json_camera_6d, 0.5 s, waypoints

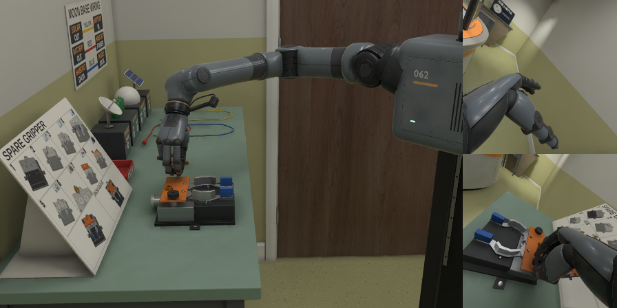R -135 35 1321, 3 95 30, -26 30 -92, 18, tips 17 29 123, 25 63 124, 6 64 124, -13 42 57. L 418 18 731, -97 19 13, 5 -37 93, 96, tips 17 13 122, 29 -106 123, 6 -107 125, -18 -107 121. Camera 1396, -2 -94 -34
{"right": {"position": [-0.135, 0.035, 1.321], "rotation": [0.966, 0.053, -0.254, -0.258, 0.299, -0.919], "gripper": 0.018, "thumb": [0.017, 0.029, 0.123], "index": [0.025, 0.063, 0.124], "middle": [0.006, 0.064, 0.124], "ring": [-0.013, 0.042, 0.057]}, "left": {"position": [0.418, 0.018, 0.731], "rotation": [-0.227, -0.907, -0.353, 0.047, -0.372, 0.927], "gripper": 0.096, "thumb": [0.017, 0.013, 0.122], "index": [0.029, -0.106, 0.123], "middle": [0.006, -0.107, 0.125], "ring": [-0.018, -0.107, 0.121]}}

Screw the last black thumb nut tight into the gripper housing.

{"right": {"position": [-0.135, 0.042, 1.323], "rotation": [0.966, 0.053, -0.255, -0.259, 0.297, -0.919], "gripper": 0.003, "thumb": [0.020, 0.053, 0.115], "index": [0.024, 0.052, 0.121], "middle": [0.006, 0.052, 0.119], "ring": [-0.013, 0.042, 0.057]}, "left": {"position": [0.418, 0.017, 0.731], "rotation": [-0.227, -0.908, -0.353, 0.046, -0.372, 0.927], "gripper": 0.096, "thumb": [0.017, 0.013, 0.122], "index": [0.029, -0.106, 0.124], "middle": [0.006, -0.107, 0.125], "ring": [-0.018, -0.107, 0.121]}}
